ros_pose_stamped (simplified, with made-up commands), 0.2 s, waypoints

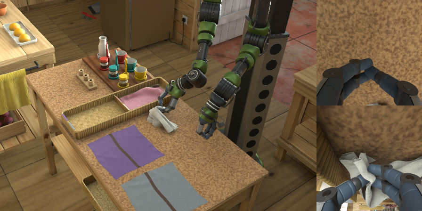R 469 168 43, 58 21 -79, -44 90 -8, 0, tips 0 -5 141, 12 7 144, -12 7 145. L 347 428 78, 2 -1 -100, 94 33 1, 0, tips 0 2 143, 12 -3 145, -12 -3 145. Base. Camera 904 1535 1183, -23 -75 -61, -96 26 3
right_pose: {position: {x: 0.4692, y: 0.1678, z: 0.0425}, orientation: {x: -0.224, y: 0.919, z: 0.036, w: 0.323}}
right_gripper: {position: 0.0000}
right_thumb: {thumb_x: 0.0000, thumb_y: -0.0047, thumb_z: 0.1410}
right_index: {index_x: 0.0115, index_y: 0.0067, index_z: 0.1440}
right_middle: {middle_x: -0.0115, middle_y: 0.0069, middle_z: 0.1445}
left_pose: {position: {x: 0.3470, y: 0.4282, z: 0.0776}, orientation: {x: 0.577, y: 0.817, z: -0.001, w: 0.011}}
left_gripper: {position: 0.0000}
left_thumb: {thumb_x: 0.0000, thumb_y: 0.0017, thumb_z: 0.1429}
left_index: {index_x: 0.0115, index_y: -0.0031, index_z: 0.1455}
left_middle: {middle_x: -0.0115, middle_y: -0.0032, middle_z: 0.1453}
base: {forward: 0.0000, left: 0.0000, turn_left: 0.000}

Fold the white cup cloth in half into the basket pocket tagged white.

right_pose: {position: {x: 0.4690, y: 0.1692, z: 0.0638}, orientation: {x: -0.226, y: 0.920, z: 0.034, w: 0.317}}
right_thumb: {thumb_x: 0.0000, thumb_y: 0.0061, thumb_z: 0.1356}
right_index: {index_x: 0.0115, index_y: -0.0038, index_z: 0.1399}
right_middle: {middle_x: -0.0115, middle_y: -0.0035, middle_z: 0.1400}
left_pose: {position: {x: 0.3494, y: 0.4269, z: 0.0869}, orientation: {x: 0.576, y: 0.816, z: -0.013, w: 0.055}}
left_gripper: {position: 0.0114}
left_thumb: {thumb_x: 0.0000, thumb_y: 0.0148, thumb_z: 0.1448}
left_index: {index_x: 0.0115, index_y: -0.0137, index_z: 0.1464}
left_middle: {middle_x: -0.0115, middle_y: -0.0138, middle_z: 0.1462}
